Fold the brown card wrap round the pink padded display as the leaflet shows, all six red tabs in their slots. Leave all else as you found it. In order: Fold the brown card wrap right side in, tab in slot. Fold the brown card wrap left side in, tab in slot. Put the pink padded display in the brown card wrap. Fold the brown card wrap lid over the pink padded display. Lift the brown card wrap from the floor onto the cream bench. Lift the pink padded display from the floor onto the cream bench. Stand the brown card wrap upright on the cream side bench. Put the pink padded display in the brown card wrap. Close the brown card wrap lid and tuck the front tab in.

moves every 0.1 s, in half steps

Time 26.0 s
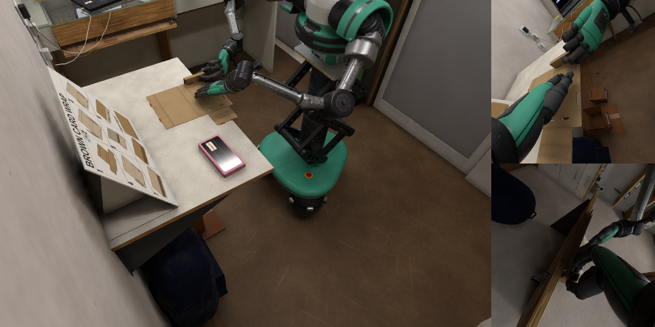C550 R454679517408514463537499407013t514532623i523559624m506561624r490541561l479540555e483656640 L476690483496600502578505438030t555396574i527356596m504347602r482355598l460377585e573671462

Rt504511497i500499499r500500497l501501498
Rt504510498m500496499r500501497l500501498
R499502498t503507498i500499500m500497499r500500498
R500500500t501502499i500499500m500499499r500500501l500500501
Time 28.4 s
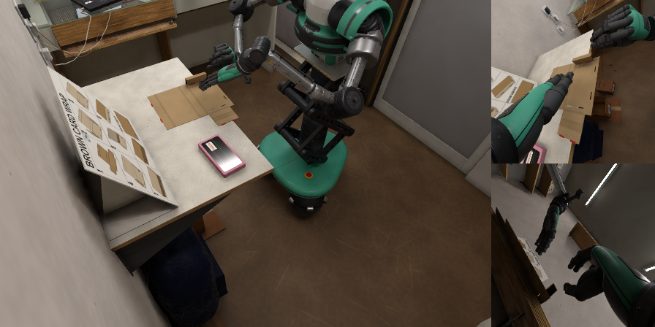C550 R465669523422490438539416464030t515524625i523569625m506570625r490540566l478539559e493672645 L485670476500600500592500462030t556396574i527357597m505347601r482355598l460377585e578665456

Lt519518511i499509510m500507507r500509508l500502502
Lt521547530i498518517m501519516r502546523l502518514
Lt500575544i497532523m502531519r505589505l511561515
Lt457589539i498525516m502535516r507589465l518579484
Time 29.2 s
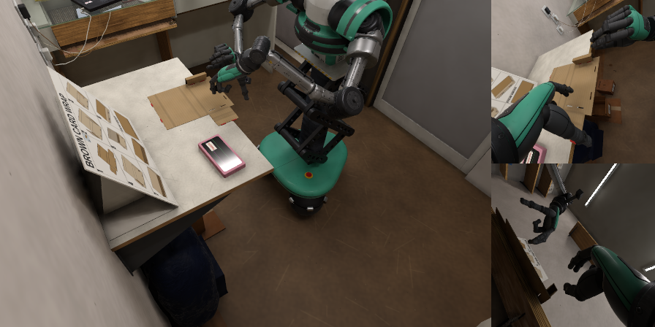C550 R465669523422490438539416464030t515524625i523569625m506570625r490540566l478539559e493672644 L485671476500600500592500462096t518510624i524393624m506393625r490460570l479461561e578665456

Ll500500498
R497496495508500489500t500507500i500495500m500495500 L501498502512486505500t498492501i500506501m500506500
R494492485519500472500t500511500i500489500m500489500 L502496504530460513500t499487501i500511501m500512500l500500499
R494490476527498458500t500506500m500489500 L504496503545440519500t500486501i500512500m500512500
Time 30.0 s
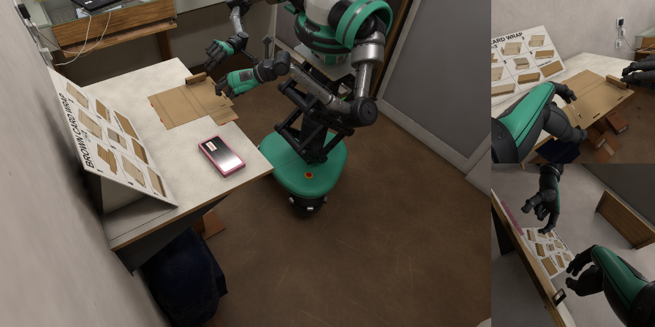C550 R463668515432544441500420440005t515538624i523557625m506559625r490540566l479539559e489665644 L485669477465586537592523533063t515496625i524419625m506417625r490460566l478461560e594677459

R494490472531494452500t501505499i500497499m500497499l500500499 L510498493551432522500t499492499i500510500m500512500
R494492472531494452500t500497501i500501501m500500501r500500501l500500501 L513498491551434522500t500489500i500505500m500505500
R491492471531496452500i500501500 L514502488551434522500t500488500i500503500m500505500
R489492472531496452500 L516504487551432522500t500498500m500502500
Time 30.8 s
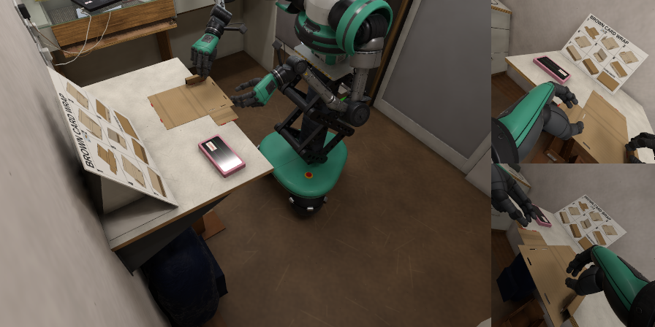C550 R460668504481592467464462415007t515536625i523558625m507558626r490540566l479539560e476642626 L490668472413542524522491597036t515480624i524429625m506429625r490460566l479461559e602702488

R488494470528496451500 L527514492550432521500t500499500e477526571
R489500467527496453500 L528516494550432521500e481510536
R490506465526496456500 L530514497551432522500e479502511
R492522464520498466500 L527522499552436524500e474500503
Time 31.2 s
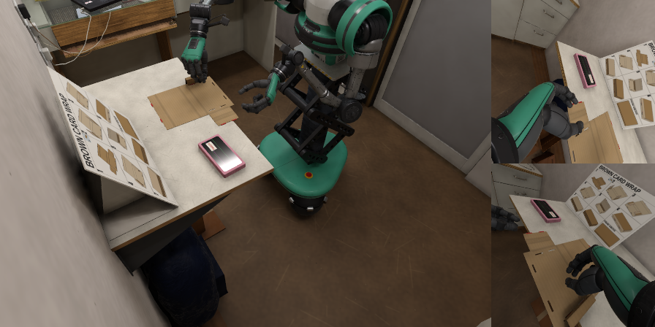C550 R459668497518598487459496409007t515536625i523558625m507558626r490540566l479539560e475638610 L497670469404523486476452584037t515479624i524427625m506427625r490460566l478461560e598705498

R492538464511500483500 L522530499555440525500e469504531
R493552470 L512542500556454528500e477510558
R495550478 L496550502554474532500e498512567
R497542486 L489550501544488531500e510510556
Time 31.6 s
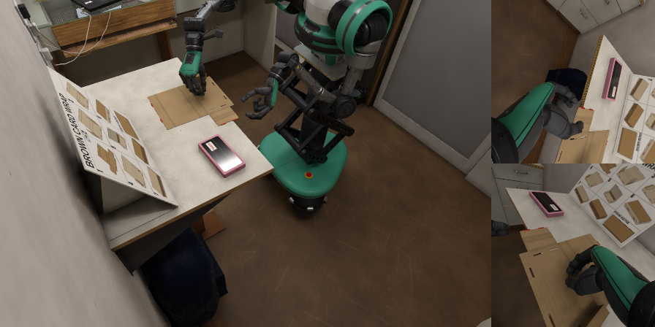C550 R457678492523597490459501409007t515536625i523558625m507558626r490540566l479539560e476641601 L498679468407514467470419551037t515479624i524427625m506427625r490460566l478461560e595707508

R499530489 L490536499532494526500e513504541
R498522496 L493524499520496516500
hold
Rm500504502
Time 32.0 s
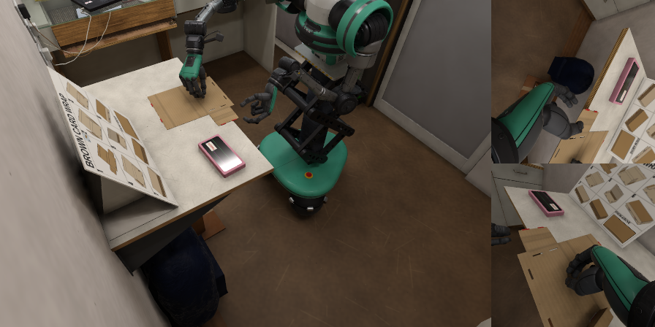C550 R457679491522597489459499409006t515536625i523558625m506555623r490540566l479539560e476642600 L497683468407509466477411539037t515479624i524427625m506427625r490460566l478461560e597708514

Rm500504503
Rm500505503
hold
Rt499500500m500506504
Rm500507504
hold
Rm500508504
Rm500509505
Rm501509505 L495502496
Rm501510505
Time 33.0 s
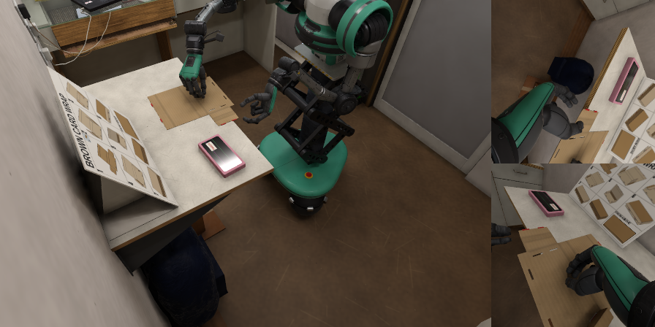C550 R457679491521597489459499409006t515536624i523558625m506555624r490540566l479539560e476642600 L497683468406509466477411539037t515479624i524427625m506427625r490460566l478461560e597708514

hold
Rm501511506 L497500499
hold
Rm501512506 L495500498502502499500t500497500i500502500m500502500
Rm501513506 L481502490t500495500i500504500m500505500
Rt499500499 L467500481500502500500i500504500
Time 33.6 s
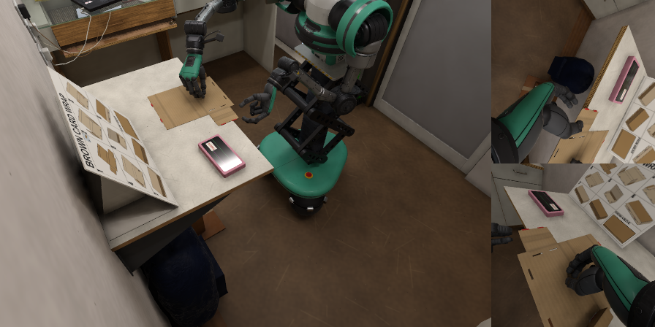C550 R457679491521597489459499409005t515536624i523558625m506555624r490540566l479539560e476642600 L496682467406509467477411539032t515477624i524429625m506429625r490460566l478461560e596708513

Rm501514506 L467496481500502500500t500496500i500504500m500505500
Rm500515507 L474486485500502500500t500499500i500501500m500501500
Rt500500501 L482478496499502498500t500490498i499505499m500504499r500500498l501500499
Rt501500501m500516507 L489476504t501483495i499509498m500507497r500500497l501500497e477494487
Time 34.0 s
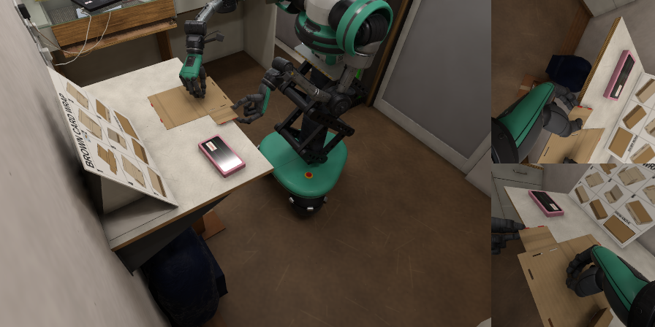C550 R457679491521597489459499409006t514536624i523558625m506555624r490540566l479539560e476642600 L490680465406509468477411540024t515472624i524432625m506434625r490460566l479461559e589706511

L493484504499500498500t501482495m500508497r500500497
Rm501517507 Lt501490497i499507498m499507498r500500497l501500497
Rm501518508 L497500499t499513504i501496501m500496502r500500502l500500502
Li501493502m500494503r500500502
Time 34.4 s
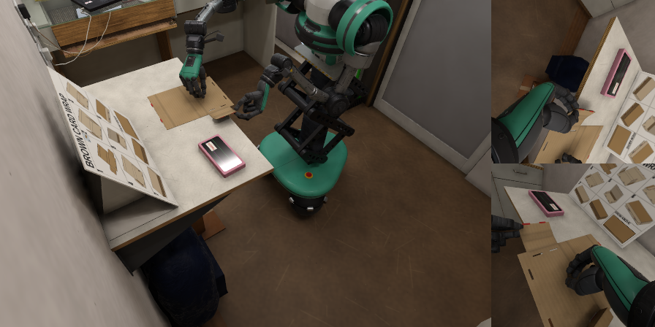C550 R457679491521597489459499409006t515536625i523558625m506555624r490540566l479539560e476642600 L490678465406510468477412541005t516459621i523439624m506438624r490460563l479461557e588706510

Rm501519508 Lt499509504m500496502r500500503l500500503
Lt500498501i500499500
Rm502519507 Lt500494500i500501500m500501499
Lt500494500
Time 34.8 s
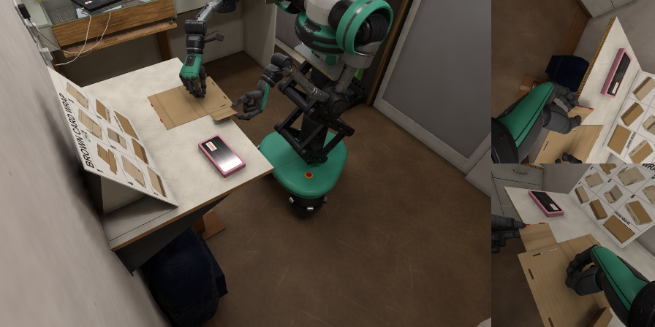C550 R457679491521597489458499409006t515536625i523558625m506556625r490540566l479539560e476642600 L490677466406510468477412541018t515466624i524433625m506434626r490460566l479461559e588706510

Rm502520507 Lt500495500
Lt500496500
Rm501521507 Lt500496500
Lt500496500
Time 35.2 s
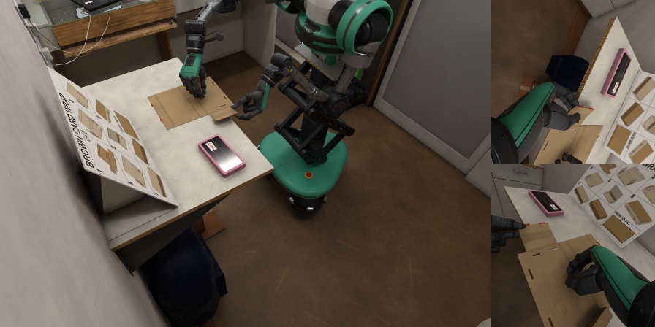C550 R457679491521597489458499409006t515536625i523558625m507556625r490540566l479539560e476642600 L490677466406510468477412541013t515461625i524433626m506434625r490460566l479461559e588706510

Rm501522507
Lt500494497i499505499m500504499l500500499
Lt501485493i498510497m500508497r500500498l500500498
Rm501522507 Lt503476487i498515495m499513494r500500497l501500497
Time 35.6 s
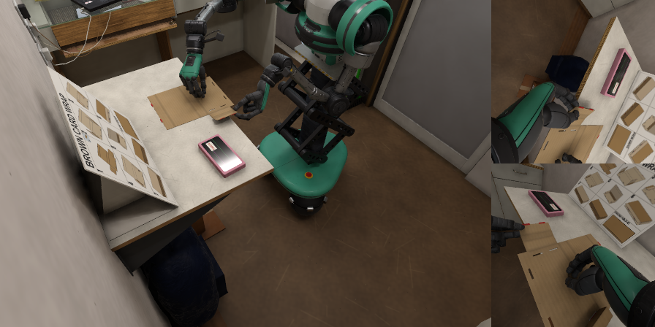C550 R457679491521597489458499409006t515536625i523558625m506556625r490540566l479539560e476642600 L490677466406510468477412541001t516452622i523437625m506436624r490460565l479461559e588706510

Rm501523507 Lt503480489i498513496m499512495r500500497
Lr500500497l501499497
Rm501524507 Lr500500497
Lm500511495r500500497l500500498
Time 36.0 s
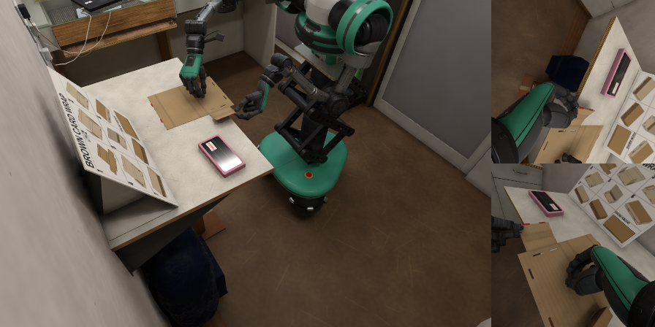C550 R457679491521597489458499409006t515536625i523558625m506556625r490540566l479539560e476642600 L490678465406510468477412541000t516450621i523438625m506438624r491460561l479460555e588706510

Rm501524507 Lt503482490i499513495r500500497l500500498
Ll500500498
Rm501525508
Li498512496r499499498l500499498
hold
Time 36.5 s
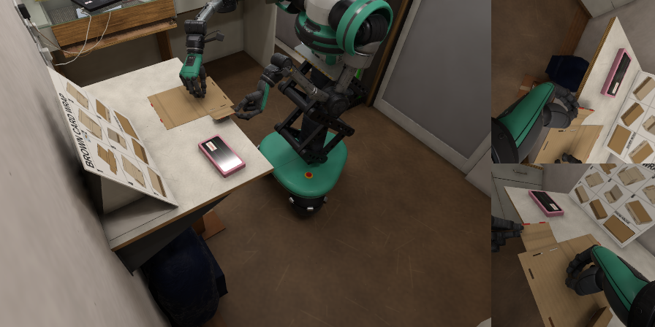C550 R457679491521597489458499409006t515536625i523558625m506557625r490540566l479539560e476642600 L490678466406510468477412541000t516450621i523439624m507438624r490460557l479460552e588706510

hold
Rm502525508 L495502503468500483500m499512495r500498499l500499499
Rm502526508 L492502507437498464500e513496457
L490502510422498456500e515492444
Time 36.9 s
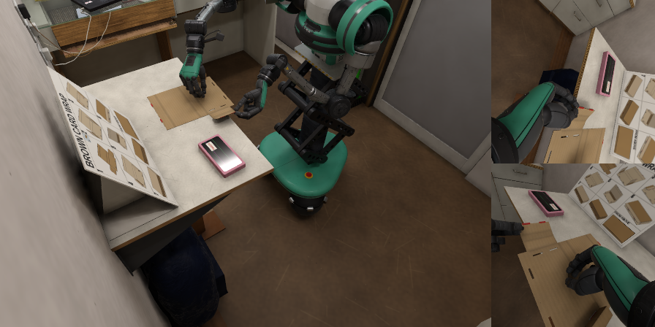C550 R457679491521597489458499409007t515536625i523558625m506557625r490540566l479539560e476642600 L489678467408514463464431563000t517450621i523438625m506440624r490458556l478458551e589705506

L488506511421500459500i498513495m499509496r500498499e515490444
L489510513419502460500e517490448
L489512513418502458500t500481490i498515494e517488448
L488514511420506457500e519484447
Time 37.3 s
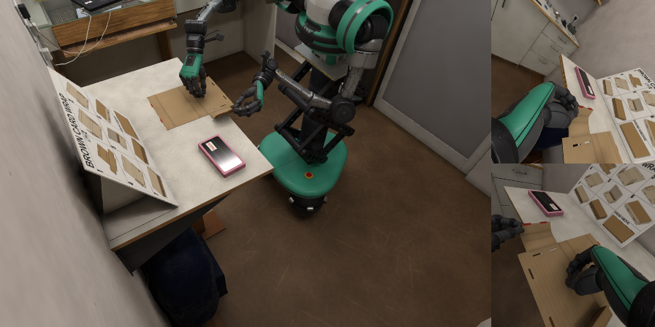C550 R457679491521597489458499409007t515536625i523558625m506558625r490540566l479539560e476642600 L488678469412515455453490588000t518450621i522436625m506441623r490457555l478458551e592703494

L488514511422510456500e524482444
Rm501526507 L490514510422512456500e526478443
L489512508422510456500e526474443
L486500512418508458500e516472446
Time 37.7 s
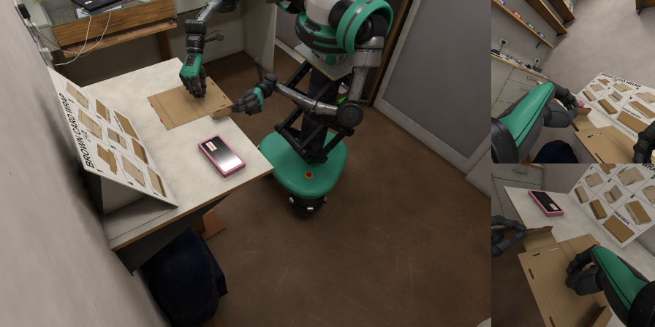C550 R457679491521597489458499409007t515536625i523558625m506558625r490540566l479539560e476642600 L487680471413515453464544582000t517450621i522437625m505440623r490457555l478458551e596699483

L484486518414504458500e511470449
L482480521414504460500e509468450
Rm502525507 L480482522414506460500e511462449
L481488524414508460500e514458447
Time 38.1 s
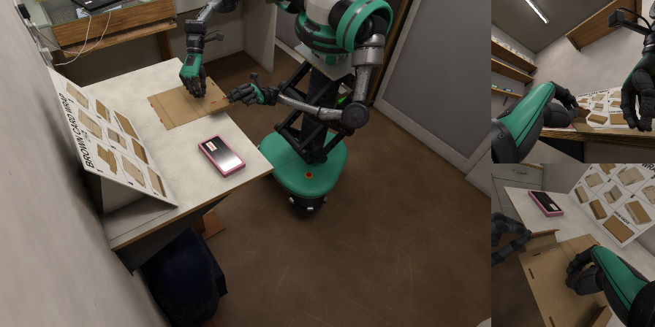C550 R457679491521597489458499409007t515536625i523558625m506558625r490540566l479539560e476642600 L485677475415509448486591539000t517450621i522437625m505441623r490457555l478458551e598692472

L479492525414508460500t499481490m500507498e519454447
L481498524418508454500e522452449
L485504522423506446500e530448450
L488510516427504442500t499479488i500516494m500504498e531446453
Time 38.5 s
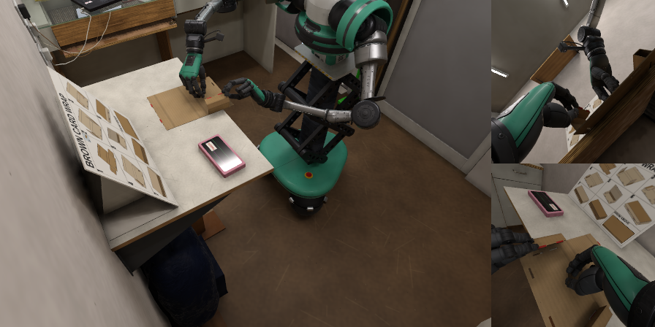C550 R457679491521597489458499409007t515536625i523558625m506559625r490540566l479539560e476642600 L481677481415507448523594474000t517451622i522437625m505443623r490457555l478458551e602683462

L491512509432500437500e531446460
L496514502436496437500e525450466
Rm501524506 L499514498442492440500e513454470
Rm501523506 L500514496448492446500e503460476
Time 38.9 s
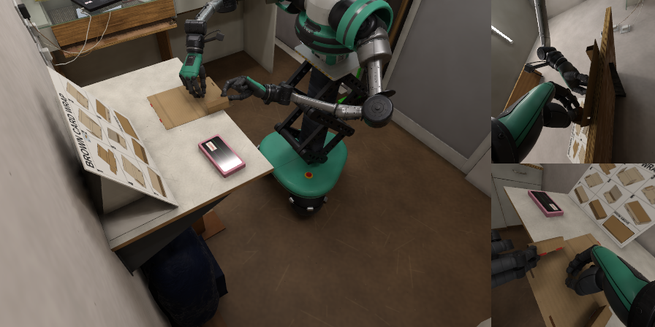C550 R457679491521597489458499409008t515536625i523558625m506560626r490540566l479539560e476642600 L482679481422516440557556441000t517451622i525437625m505442623r490457555l478458551e607673455

L499512494457492455500e493464479
L499512494473494471500e493476488
Rm501521507 Le495490496
hold
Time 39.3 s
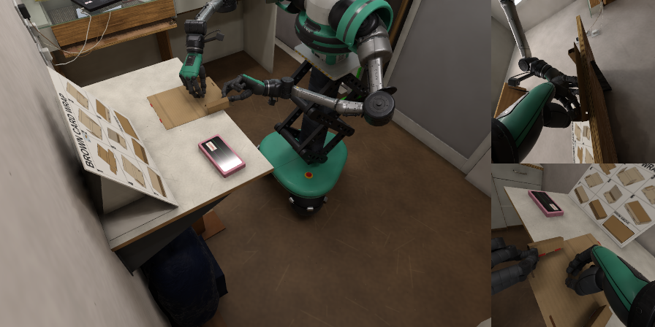C550 R457679491521597489458499409008t515536625i523558625m506560625r490540566l479539560e476642600 L482681481426517435566536434000t516451622i525438625m505441623r490457555l478458551e606668452

hold
Rm501520507
Lt499484492i497511496m500505498
Rm501519507 L496500500t499495498i499504499m500502500
L496496505t500501500i500499500m500499500
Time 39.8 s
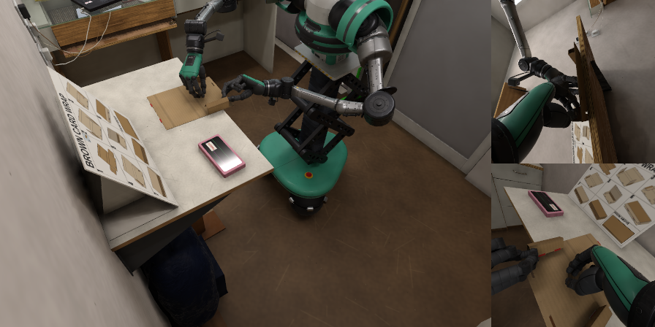C550 R457679491521597489458499409008t515536625i523558625m506559626r490540566l479539560e476642600 L482681481426518435567536435000t516452622i524437625m505441624r490457555l478458551e606668452

L502492512t500501500i501499500m500498500
Rm501519506 L512494514t501502500i500498500m500498500
L528494510t500503500i500497500m500498500
L536494499504502503500t500509501i500494500m500495500r500501501l500501501
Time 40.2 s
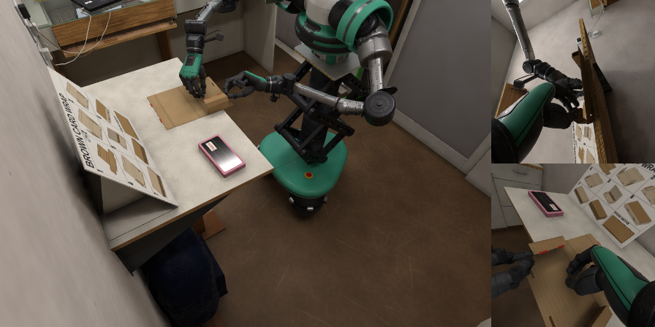C550 R457679491521597489458499409007t515536625i523558625m506559626r490540566l479539560e476642600 L485679484426518435567536435002t516453622i525435625m505438624r490457555l478458551e607668452

Rm501519506 L532490480524506514500t499515502i500496501m501495501r500501502
Rm501518506 L524490464545512528500t499514502i499499500m501497501r500502506l500501504
L520490457556514536500t499510501i499502500m501500501r500501504l500501504e548484501
L518490454559514538500t500505501i499503500r500502506l501501506
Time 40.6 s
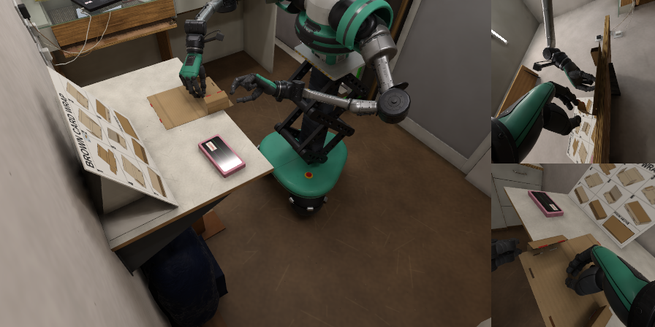C550 R457679491521597489458499409007t515536625i523558625m506559626r490540566l479539560e476642600 L491676479419522445555562444021t515468624i524432625m506433625r490459560l478460554e617664452

L514492454570510544500r500501505
Rm501517506 L510496456575506546500t500502500l501501504
L503498471551502531500t500501500l500500502
L497500486521500514500r500500501l500500501
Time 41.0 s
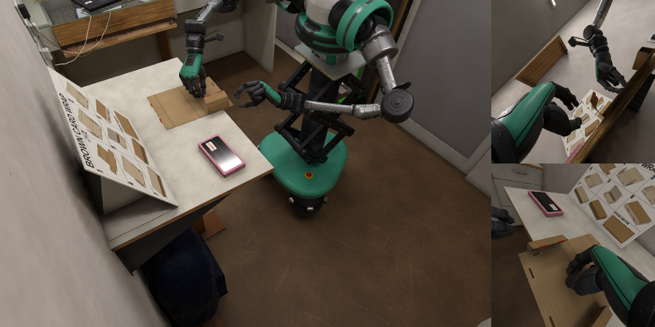C550 R457679491521597489458499409007t515536625i523558625m506559626r490540566l479539560e476642600 L493675471411521459532592478022t515471624i524434625m506434625r490460565l479461559e620666453

hold
hold
Rm501516506
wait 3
Rm501516506 L498504496
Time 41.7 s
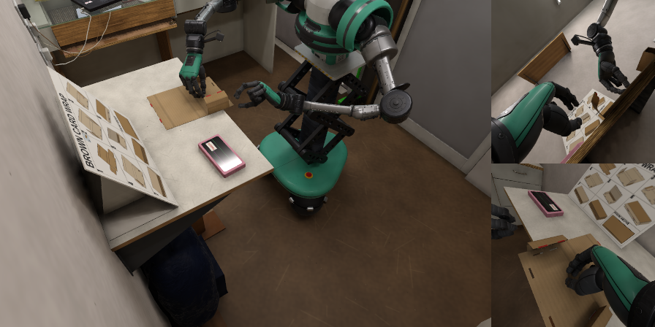C550 R457679491521597489458498409007t515536625i523558625m506559626r490540566l479539560e476642600 L493675471411520459530593480023t515472624i524434625m506434625r490460566l479461559e619667454

hold
hold
Rm501515506
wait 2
L483512482508500502500
L471520468513500507500
